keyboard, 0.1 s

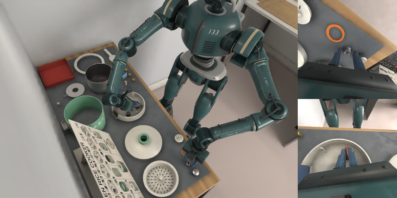R -16 999 726, 65 66 38, 64 -20 -74, 11. L 244 1015 398, -13 98 -16, 76 0 -65, 35. Base. Camera 1046, 4 79 61, 100 -5 0

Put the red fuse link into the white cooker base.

R> f1 i1 j2 x11 L> d1 f1 w1
